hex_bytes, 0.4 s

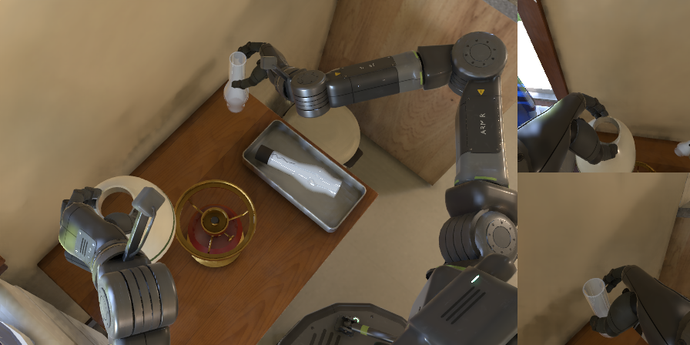R 22 1062 662, -71 69 10, 14 0 99, 52, tips 15 14 124, 24 82 125, 6 80 125, -10 41 66, -21 39 60. L -156 765 252, 17 80 57, 96 0 -28, 48, tips 15 -13 125, 23 -76 125, 6 -77 125, -10 -43 56, -22 -42 51. Camera 1933, 6 93 37, 100 -6 0

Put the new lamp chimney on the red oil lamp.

8017FF80180080080091D80387080080179A7FC80178A8008008008007FE7F27FF7FF8047FC800800800A73800800800800800800800800800800800800800800800
